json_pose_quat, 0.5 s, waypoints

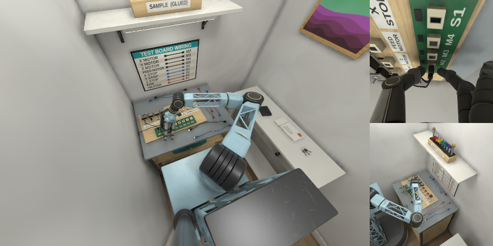R 533 153 61, -2 51 -86, -100 -4 0, 28, tips 0 -27 176, 30 122 160, 0 25 179, -30 125 157. Base. Camera 5 177 899, 50 -20 -84, -37 -93 0
{"arm": {"position": [0.533, 0.153, 0.061], "rotation": [0.184, -0.694, 0.669, 0.192], "gripper": 0.028, "thumb": [0.000, -0.027, 0.176], "index": [0.030, 0.122, 0.160], "middle": [0.000, 0.025, 0.179], "ring": [-0.030, 0.125, 0.157]}, "base": [0.000, 0.000, 0.000]}

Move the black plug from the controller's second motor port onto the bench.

{"arm": {"position": [0.532, 0.154, 0.059], "rotation": [0.185, -0.693, 0.670, 0.192], "gripper": 0.017, "thumb": [0.000, -0.022, 0.176], "index": [0.030, 0.125, 0.156], "middle": [0.000, 0.018, 0.179], "ring": [-0.030, 0.124, 0.157]}, "base": [0.000, 0.000, -0.001]}
